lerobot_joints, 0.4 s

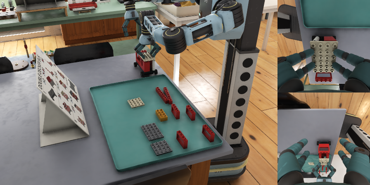R joints 59 57 -52 98 -86 95 23, 471 -241 918, -8 34 -94, -97 -22 1, 80, tips 19 -48 131, 19 48 131, -19 48 131, -19 -48 131. L joints 73 18 -82 99 -106 95 91, 416 -3 863, 0 0 -100, 98 21 0, 41, tips 19 29 114, 19 -29 114, -19 -29 114, -19 29 114. Torso joints 652. Base. Camera 574 1417 1510, -6 -85 -52, -100 9 -3
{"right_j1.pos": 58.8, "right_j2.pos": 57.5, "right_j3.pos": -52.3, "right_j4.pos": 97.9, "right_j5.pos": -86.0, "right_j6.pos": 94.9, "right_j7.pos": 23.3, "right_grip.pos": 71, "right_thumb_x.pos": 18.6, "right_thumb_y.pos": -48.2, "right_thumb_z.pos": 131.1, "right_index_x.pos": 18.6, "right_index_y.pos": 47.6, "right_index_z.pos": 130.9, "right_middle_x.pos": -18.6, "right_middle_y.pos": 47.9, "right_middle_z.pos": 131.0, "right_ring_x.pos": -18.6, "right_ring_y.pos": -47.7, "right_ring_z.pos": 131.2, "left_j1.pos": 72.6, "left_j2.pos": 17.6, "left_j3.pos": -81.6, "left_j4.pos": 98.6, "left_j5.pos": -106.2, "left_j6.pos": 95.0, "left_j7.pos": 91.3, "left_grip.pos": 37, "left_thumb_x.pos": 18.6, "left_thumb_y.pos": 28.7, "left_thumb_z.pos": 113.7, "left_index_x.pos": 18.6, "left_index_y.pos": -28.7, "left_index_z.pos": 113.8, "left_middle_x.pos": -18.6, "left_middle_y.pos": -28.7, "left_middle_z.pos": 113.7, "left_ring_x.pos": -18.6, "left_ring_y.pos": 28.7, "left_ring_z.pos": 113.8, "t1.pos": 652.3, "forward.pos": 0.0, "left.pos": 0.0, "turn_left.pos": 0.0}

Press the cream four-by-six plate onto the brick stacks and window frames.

{"right_j1.pos": 58.8, "right_j2.pos": 57.5, "right_j3.pos": -52.3, "right_j4.pos": 97.9, "right_j5.pos": -86.0, "right_j6.pos": 94.9, "right_j7.pos": 23.3, "right_grip.pos": 71, "right_thumb_x.pos": 18.6, "right_thumb_y.pos": -48.5, "right_thumb_z.pos": 131.0, "right_index_x.pos": 18.6, "right_index_y.pos": 47.8, "right_index_z.pos": 131.1, "right_middle_x.pos": -18.6, "right_middle_y.pos": 48.0, "right_middle_z.pos": 130.8, "right_ring_x.pos": -18.6, "right_ring_y.pos": -47.4, "right_ring_z.pos": 131.0, "left_j1.pos": 72.6, "left_j2.pos": 17.9, "left_j3.pos": -81.6, "left_j4.pos": 98.9, "left_j5.pos": -106.2, "left_j6.pos": 95.0, "left_j7.pos": 91.3, "left_grip.pos": 24, "left_thumb_x.pos": 18.6, "left_thumb_y.pos": 24.0, "left_thumb_z.pos": 112.0, "left_index_x.pos": 18.6, "left_index_y.pos": -20.9, "left_index_z.pos": 110.9, "left_middle_x.pos": -18.6, "left_middle_y.pos": -20.9, "left_middle_z.pos": 110.7, "left_ring_x.pos": -18.6, "left_ring_y.pos": 21.0, "left_ring_z.pos": 110.9, "t1.pos": 652.3, "forward.pos": -0.1, "left.pos": 0.1, "turn_left.pos": 0.0}
